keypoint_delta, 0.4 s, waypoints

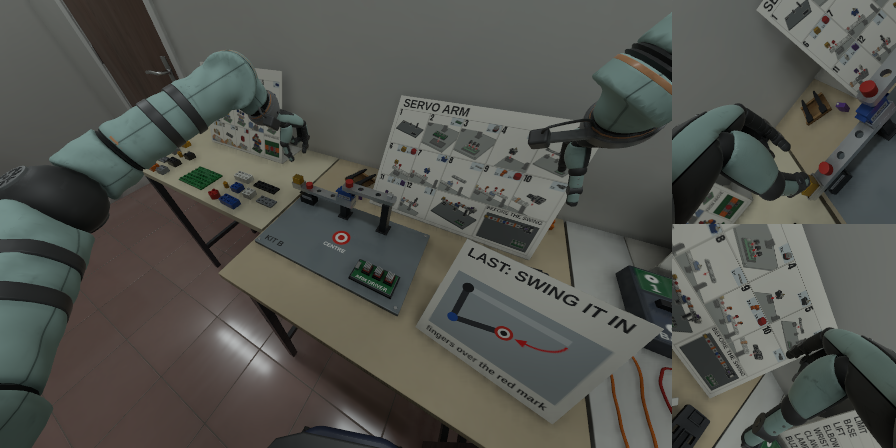R 373 234 305, 27 95 -13, 46 -1 89, 59, tips 12 -9 104, 13 89 104, 5 36 65. L -103 269 497, 1 100 3, -61 3 -79, 18, tips 13 -18 104, 13 -61 105, 5 -37 62. Base. Head 9 32. Camera 1265, -3 72 69, 100 4 0

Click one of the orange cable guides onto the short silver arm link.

R514508498504502517490501495t500510501i499493501m500500498 L500491501502500503497500496t500500500i500501500m500500499 B500500500 E499500
